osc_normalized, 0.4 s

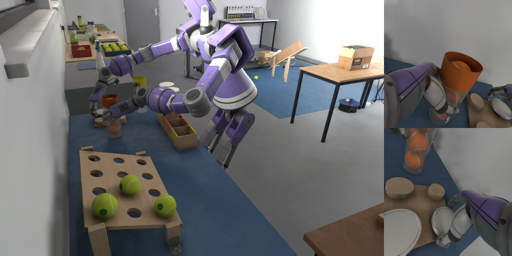R 621 -258 37, 0 0 -100, 72 70 0, 76, tips 15 0 124, 24 91 125, 7 92 125, -10 40 65. L 577 -10 112, 25 -71 -66, -94 -33 0, 67, tips 16 -6 124, 24 -88 126, 7 -88 125, -10 -43 55. Base. Camera 690 1245 668, -35 -81 -46, -92 39 0

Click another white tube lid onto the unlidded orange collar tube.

[-0.001, 0.000, 0.038, 0.000, 0.000, 0.000, -0.23, 0.011, 0.147, -0.024, -0.006, -0.074, -0.006, -0.006, -0.072, -0.012, 0.000, 0.000, -0.028, 0.001, 0.001, 0.032, 0.000, 0.000, 0.000, -0.08, 0.000, 0.018, 0.012, -0.001, -0.012, 0.005, 0.000, 0.000, 0.000, 0.000, 0.000, 0.000, 0.000, 0.000, 0.000]
